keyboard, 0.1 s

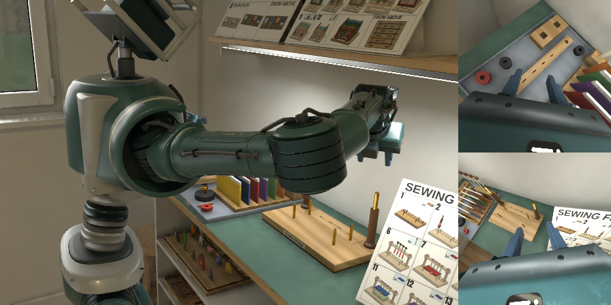R 326 289 907, 32 71 63, 89 -1 -45, 47. L -58 510 1532, 29 76 58, 89 1 -45, 50. Base. Camera 615, 1 30 95, 100 -2 0

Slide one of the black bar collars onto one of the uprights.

L> a14 f11 w12 q1
